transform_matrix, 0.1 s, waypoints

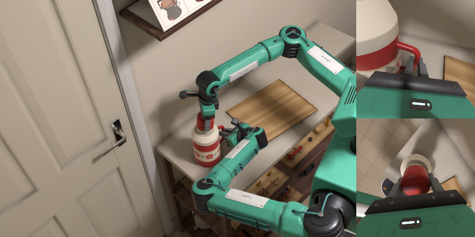R 645 -55 245, 9 8 -99, 62 -78 0, 67. L 623 -144 90, 86 -19 -47, -21 -98 0, 12. Base. Camera -10 914 1619, 42 -51 -75, -85 -52 -12
right matrix: 0.779 0.620 0.093 0.645 0.615 -0.784 0.079 -0.055 0.122 -0.005 -0.992 0.245; gripper: 0.067
left matrix: 0.461 -0.214 0.861 0.623 -0.103 -0.977 -0.188 -0.144 0.881 -0.002 -0.473 0.090; gripper: 0.012
base: 0.000 0.000 0.000

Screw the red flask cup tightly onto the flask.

right matrix: 0.779 0.620 0.093 0.648 0.615 -0.784 0.079 -0.052 0.122 -0.004 -0.993 0.243; gripper: 0.059
left matrix: 0.462 -0.212 0.861 0.622 -0.105 -0.977 -0.184 -0.144 0.880 -0.005 -0.474 0.091; gripper: 0.007
base: 0.000 0.001 0.000
